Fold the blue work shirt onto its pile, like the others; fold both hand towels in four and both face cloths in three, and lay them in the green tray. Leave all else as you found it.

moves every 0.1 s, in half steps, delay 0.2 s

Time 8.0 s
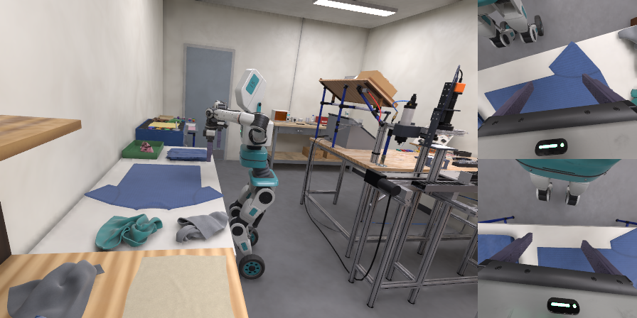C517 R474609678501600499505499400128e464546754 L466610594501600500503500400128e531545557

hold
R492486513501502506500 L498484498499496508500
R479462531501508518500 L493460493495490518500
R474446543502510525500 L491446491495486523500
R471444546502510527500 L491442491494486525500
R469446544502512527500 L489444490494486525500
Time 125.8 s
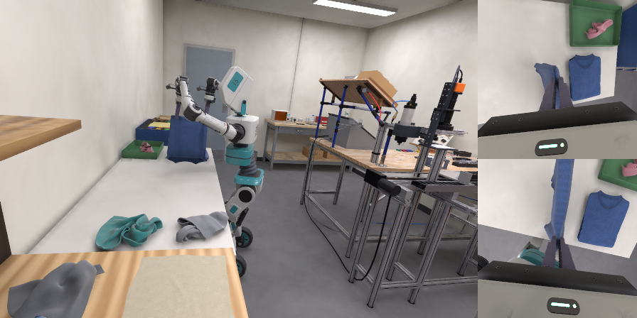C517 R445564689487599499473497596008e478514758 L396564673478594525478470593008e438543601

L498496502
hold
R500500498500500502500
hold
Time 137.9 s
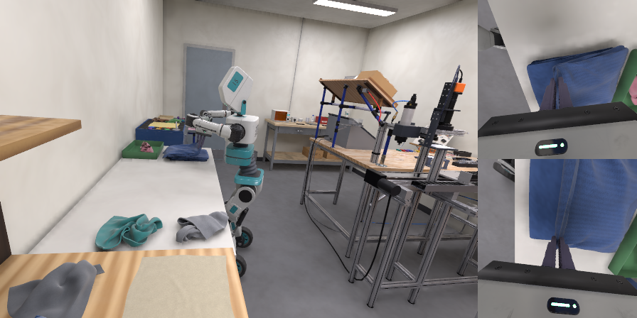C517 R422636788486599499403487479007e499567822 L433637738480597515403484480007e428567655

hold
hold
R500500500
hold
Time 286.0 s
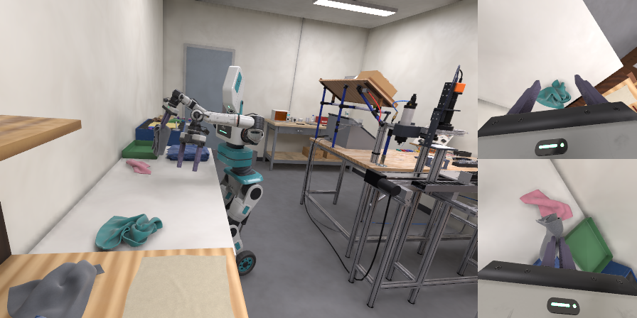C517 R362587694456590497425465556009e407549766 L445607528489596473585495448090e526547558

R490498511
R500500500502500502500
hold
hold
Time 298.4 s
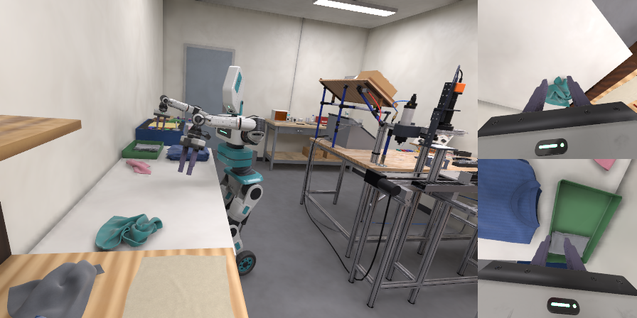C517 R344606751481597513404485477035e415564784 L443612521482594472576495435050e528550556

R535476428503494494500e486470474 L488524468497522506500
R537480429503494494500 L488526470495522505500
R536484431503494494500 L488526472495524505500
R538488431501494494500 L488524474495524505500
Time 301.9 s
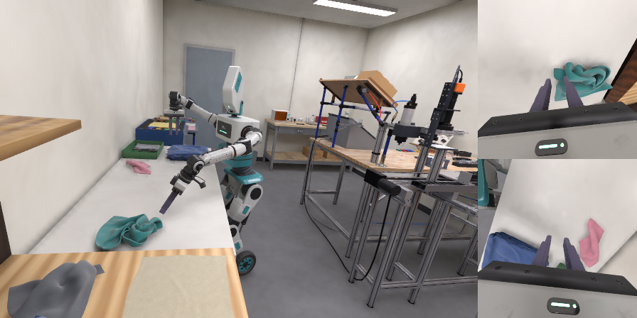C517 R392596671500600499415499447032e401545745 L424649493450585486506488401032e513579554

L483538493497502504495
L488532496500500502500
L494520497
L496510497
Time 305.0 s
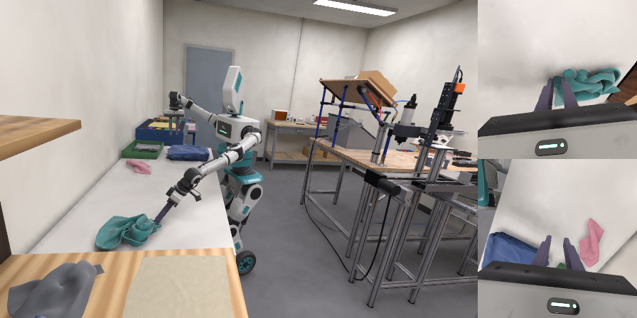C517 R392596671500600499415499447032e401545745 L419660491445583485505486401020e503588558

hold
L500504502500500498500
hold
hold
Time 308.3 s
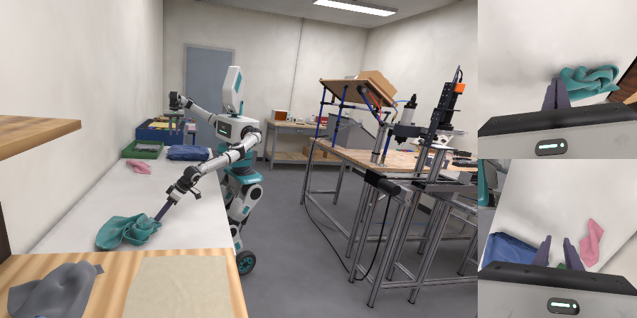C517 R392596671500600499415499447032e401545745 L420655492446583485504485401003e510583555

L515414522492512503500e556450488
L515416522488512502500
L515416522488512502500
L515416520488514502500
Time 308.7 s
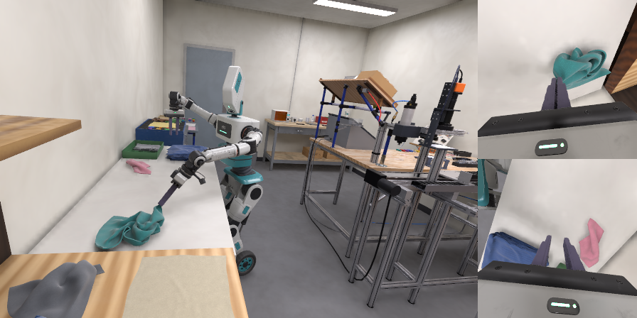C517 R392596671500600499415499447032e401545745 L423635497444581483498478402003e524572552

L513414520488514502500
L513414524488512502500
L514416526488512502500
L516418527488512502500e534474505
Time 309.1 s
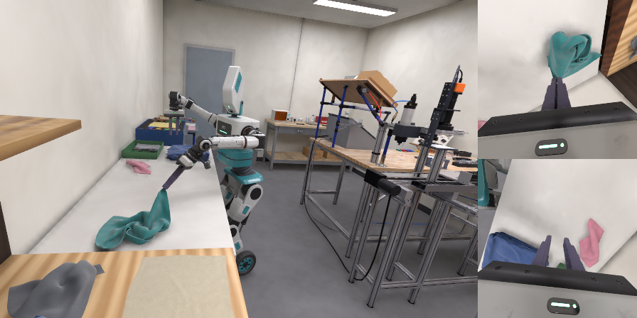C517 R392596671500600499415499447032e401545745 L426616501441578480489468406003e533567552

L516418527486512502500
L514418528483512504500
L514418528483510504500
L514416528483510506500
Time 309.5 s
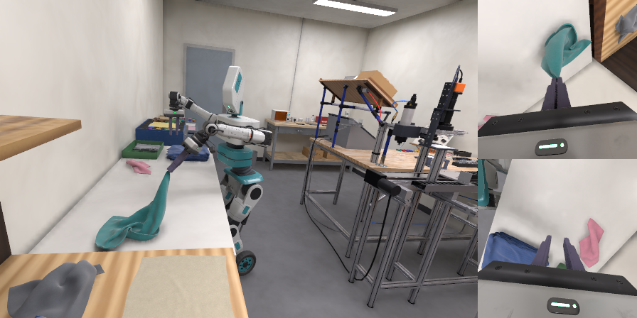C517 R392596671500600499415499447032e401545745 L430598507438575477482458411003e541562553

L516418531481510505500
L515418533481510505500
L515418533481510505500e523486507
L515418533481510505500e519484507
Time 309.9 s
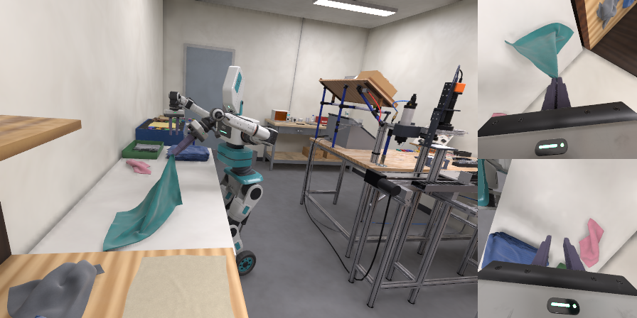C517 R392596671500600499415499447032e401545745 L433579514433569472477445420003e546560554

L515418535481510505500e515486506
L513418534481510507500
L515420537481510507500
L517420539481510505500
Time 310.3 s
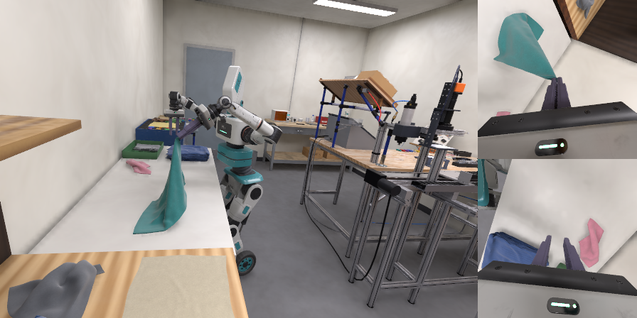C517 R392596671500600499415499447032e401545745 L436561521428561467474433431003e550557556

L515424539481510505500
L512440532485508504500
L507460521490504503500
L503480510
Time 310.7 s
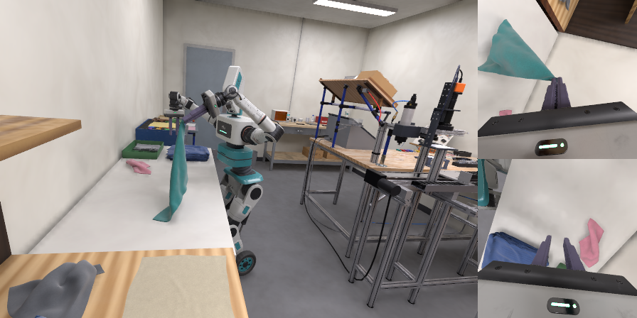C517 R392596671500600499415499447032e401545745 L440544530423553465473422443003e551555557

L502494502498502502500
L500498500
L500500500
hold
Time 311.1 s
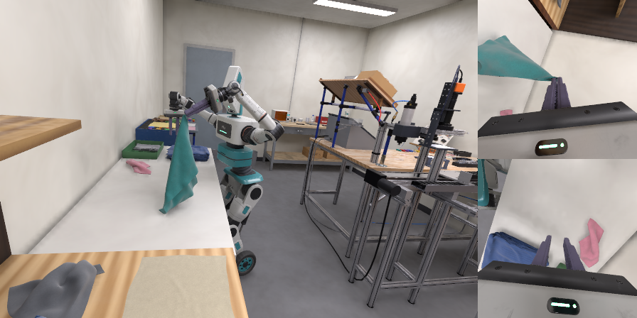C517 R392596671500600499415499447032e401545745 L440540532422551464473420446003e551554557

hold
hold
hold
hold
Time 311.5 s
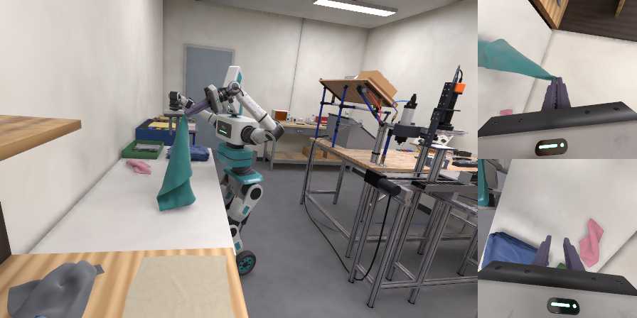C517 R392596671500600499415499447032e401545745 L440540532422551464473420446003e551554557

hold
hold
hold
hold
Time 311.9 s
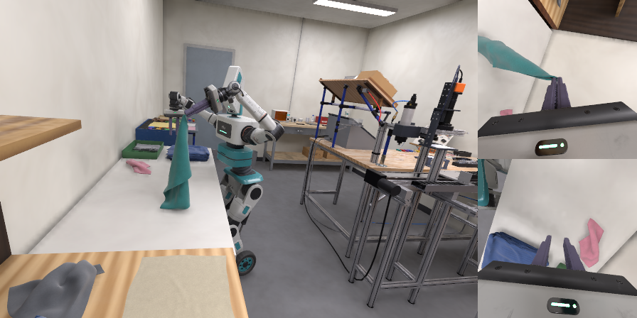C517 R392596671500600499415499447032e401545745 L440540532422551464473420446003e551554557

hold
hold
hold
hold
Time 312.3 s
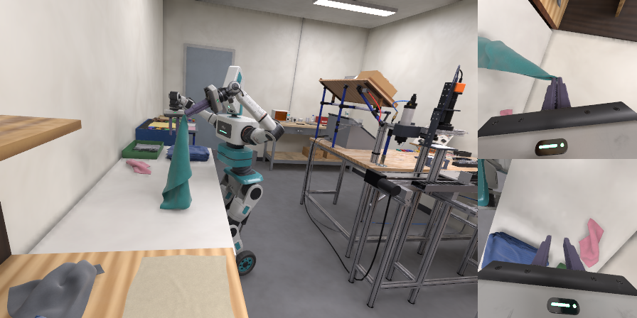C517 R392596671500600499415499447032e401545745 L440540532422551464473420446003e551554557

hold
hold
hold
hold
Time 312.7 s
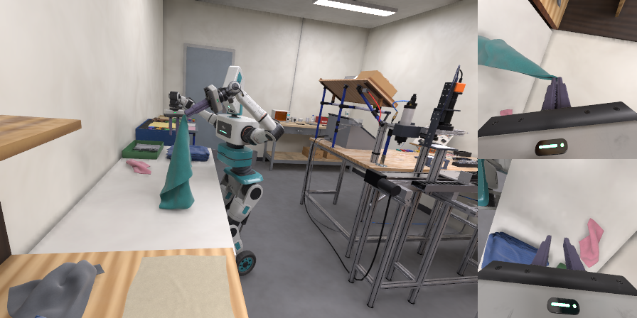C517 R392596671500600499415499447032e401545745 L440540532422551464473420446003e551554557

hold
hold
hold
hold
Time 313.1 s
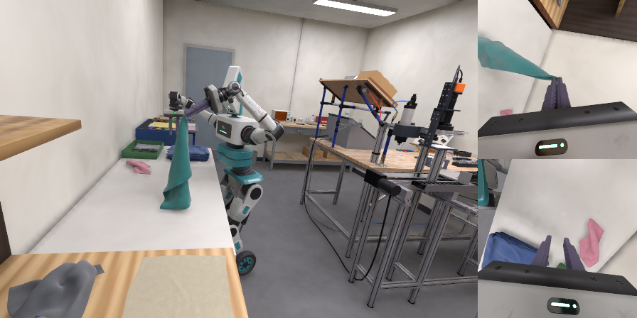C517 R392596671500600499415499447032e401545745 L440540532422551464473420446003e551554557

hold
hold
hold
hold
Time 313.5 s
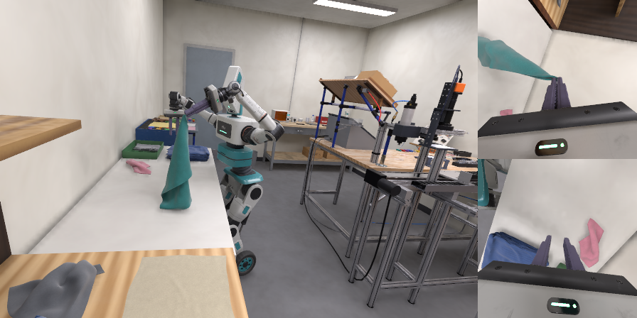C517 R392596671500600499415499447032e401545745 L440540532422551464473420446003e551554557

hold
hold
hold
hold
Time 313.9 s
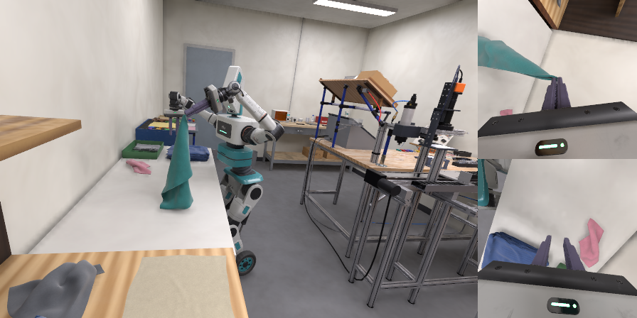C517 R392596671500600499415499447032e401545745 L440540532422551464473420446003e551554557

hold
hold
hold
hold
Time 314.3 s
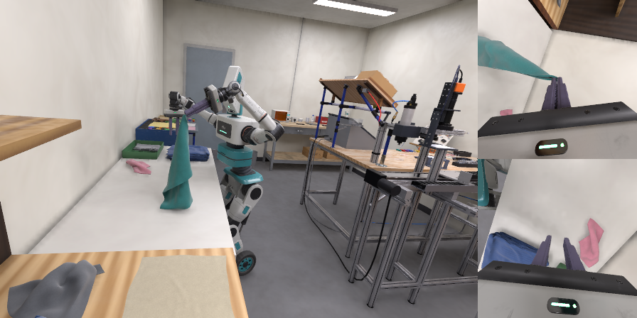C517 R392596671500600499415499447032e401545745 L440540532422551464473420446003e551554557

hold
hold
hold
hold
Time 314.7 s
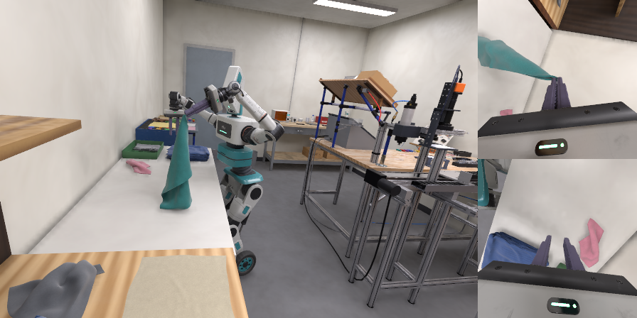C517 R392596671500600499415499447032e401545745 L440540532422551464473420446003e551554557

hold
hold
hold
hold
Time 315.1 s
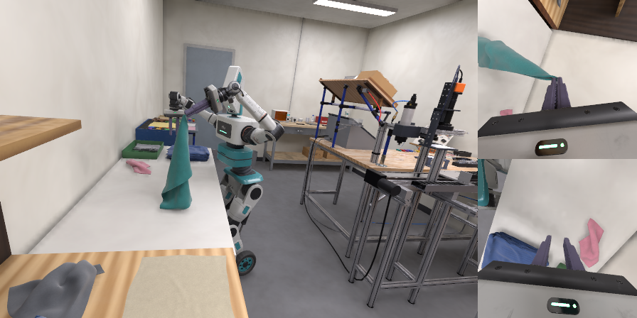C517 R392596671500600499415499447032e401545745 L440540532422551464473420446003e551554557

hold
hold
hold
hold
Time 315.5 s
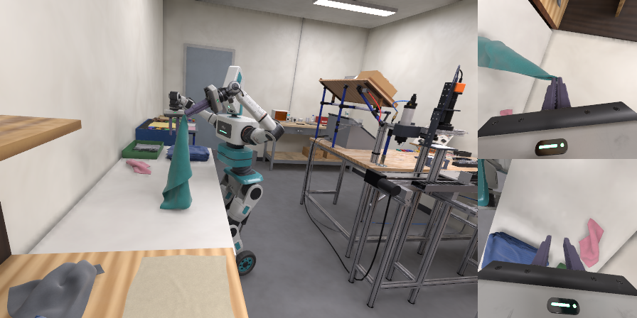C517 R392596671500600499415499447032e401545745 L440540532422551464473420446003e551554557

hold
hold
hold
hold
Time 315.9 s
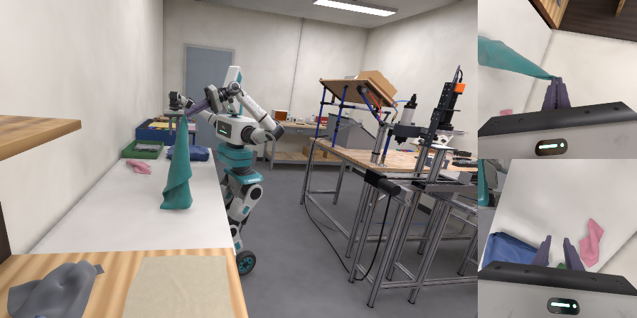C517 R392596671500600499415499447032e401545745 L440540532422551464473420446003e551554557

hold
hold
hold
hold
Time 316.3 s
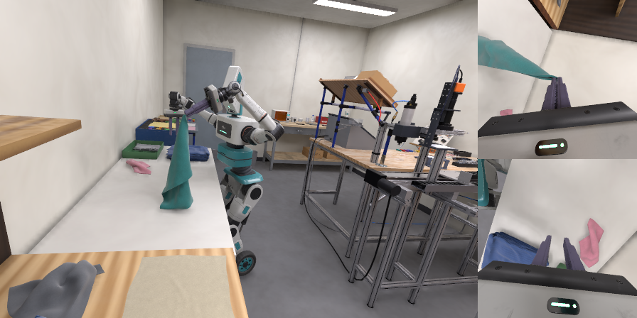C517 R392596671500600499415499447032e401545745 L440540532422551464473420446003e551554557

hold
hold
hold
hold
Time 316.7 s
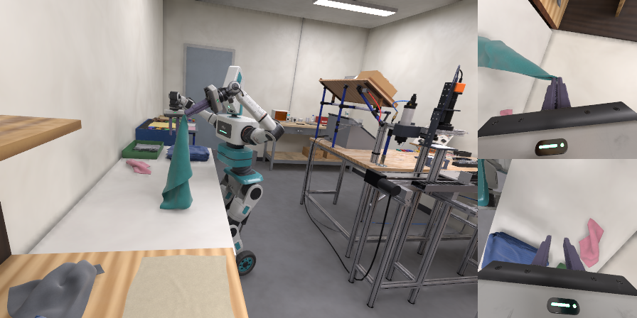C517 R392596671500600499415499447032e401545745 L440540532422551464473420446003e551554557

hold
hold
hold
hold
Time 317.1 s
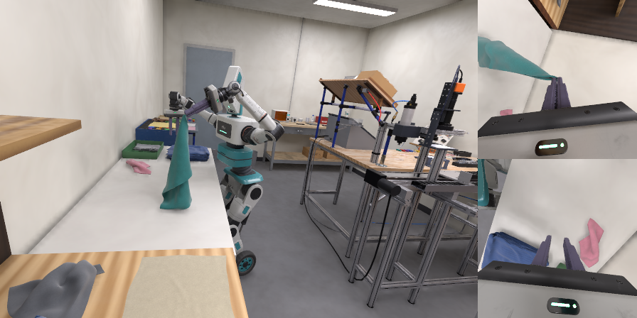C517 R392596671500600499415499447032e401545745 L440540532422551464473420446003e551554557

hold
hold
hold
hold
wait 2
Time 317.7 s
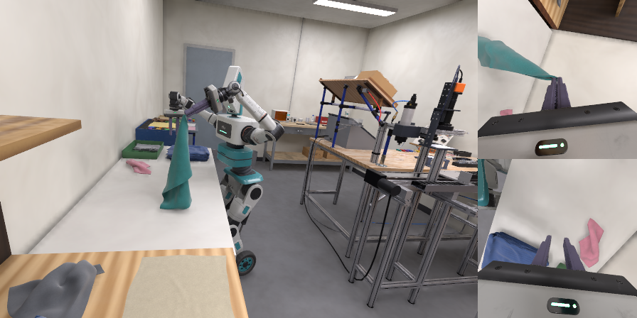C517 R392596671500600499415499447032e401545745 L440540532422551464473420446003e551554557

hold
hold
hold
hold
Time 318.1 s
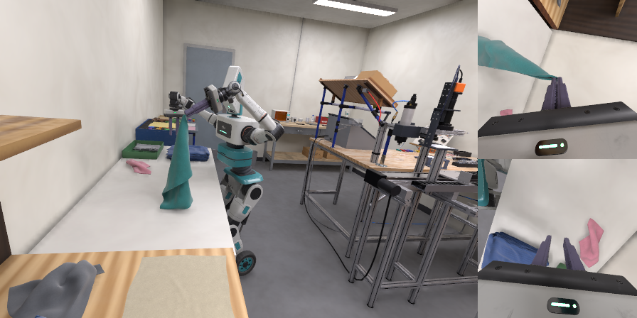C517 R392596671500600499415499447032e401545745 L440540532422551464473420446003e551554557

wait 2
R505504477492502499518
R511508451486504498500e498500488
R516512430480506495500e497500479
R521514414475506494500
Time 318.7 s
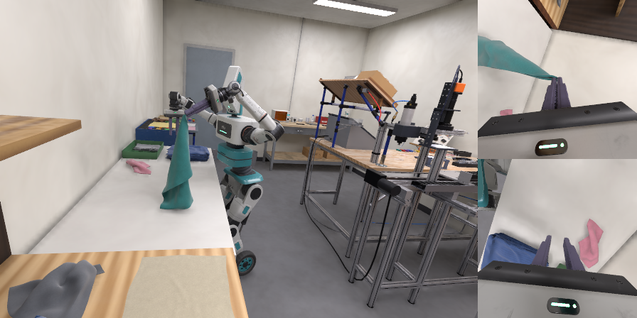C517 R393597668500600495415498448032e401545743 L440540532422551464473420446003e551554557

R523518408473506494500
R525520409473506494500
R527522411472506496500
R527522413470508496500
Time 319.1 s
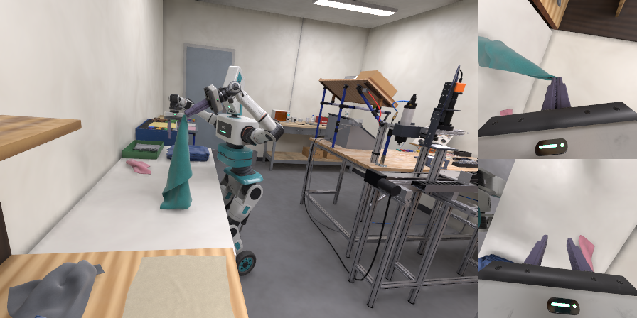C517 R398600649504597477412493453050e399548738 L440540532422551464473420446003e551554557

R527522413471508492500e491522480
R530524416471506490500e491524480
R532528416471506490500e490530482
R536530418471506488500e489536480 Le504496503
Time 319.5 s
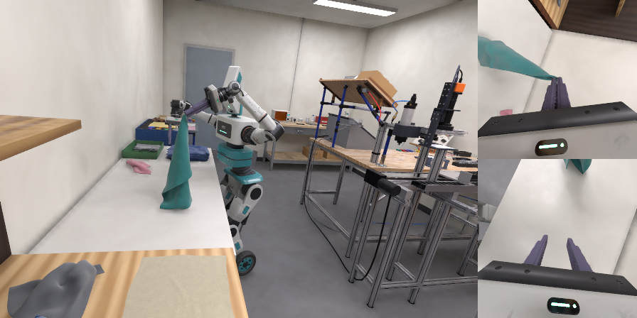C517 R404605630507590458409488460050e397553733 L440540532422551464473420446003e551554557

R536534422472504486500e489542480
R535536424472504486500e491540478
R535538426471506488500e493542477
R537538427471506488500
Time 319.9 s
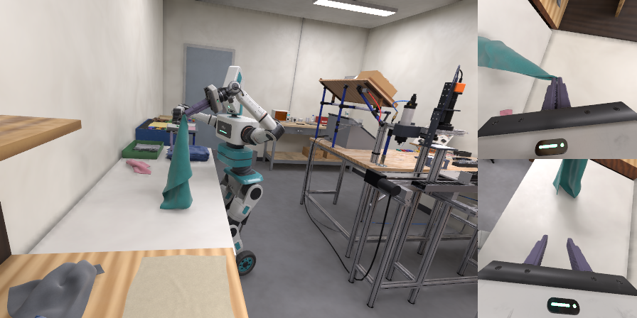C517 R412612612513579440407490466050e395561727 L440540532422551464473420446003e552554557

R537538429472504486500
R535538428471504488500
R533540426475504488500
R531538426477504489500
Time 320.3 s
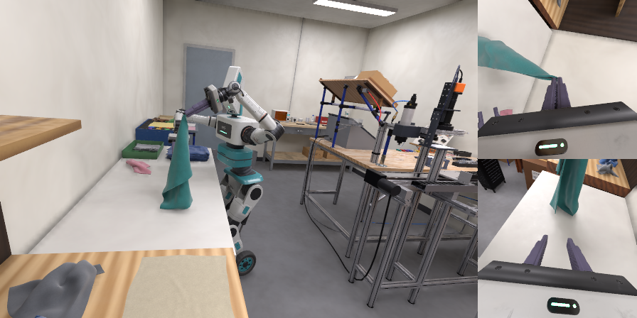C517 R420620596518563425405493471050e394571719 L440540532422551464473420446003e551554557

R531538426479504491500
R529538425481504493500
R527538425481502493500
R525538429483502491500
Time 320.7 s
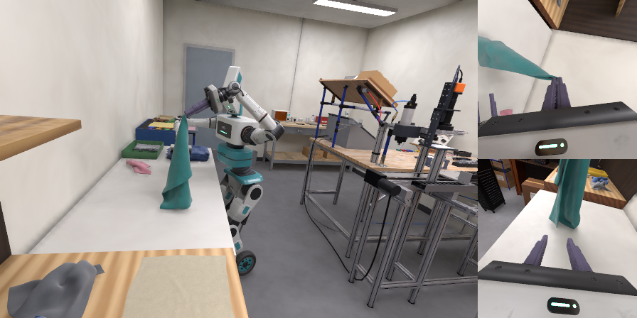C517 R428629580521549415403496474050e397583707 L440540532422551464473420446003e551554557

R518532444487502494500e529554456
R512520461490502497500e522538473
R505510480494502499500e512522488
Re505512497
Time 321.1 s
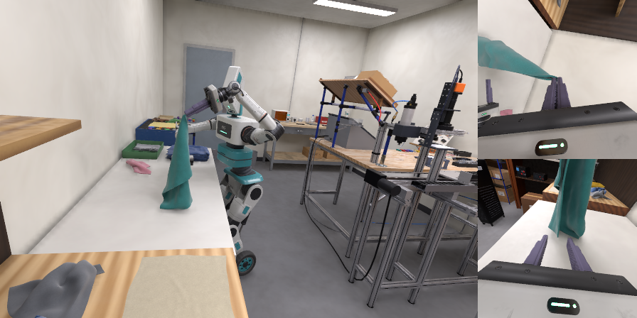C517 R433636566522538410403499475050e403594698 L440540532422551464473420446003e552554557

hold
hold
hold
R502506488
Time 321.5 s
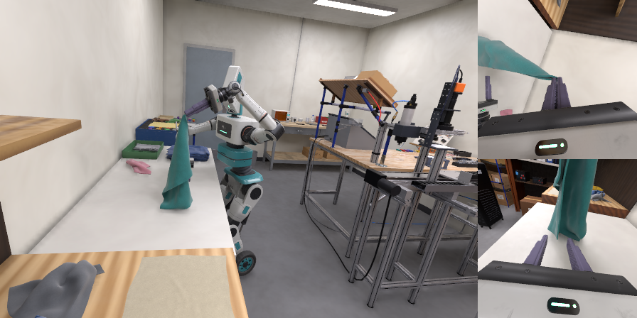C517 R433637564522537410403499476050e404595698 L440540532422551464473420446003e552554557

R505512477
R511514465e518482458
R512520459e524460443
R512520457e537432429 Le500500502
